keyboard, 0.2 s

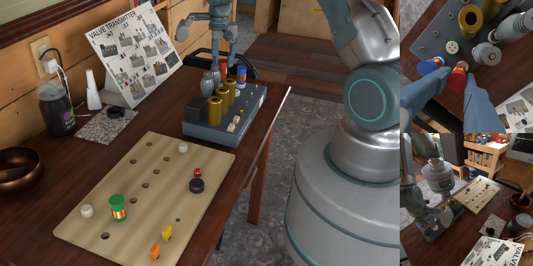R 63 548 1154, 0 100 -1, -99 0 -10, 32. Camera 696, 0 59 80, 100 0 0

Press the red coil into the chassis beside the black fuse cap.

> f10 s1 x32
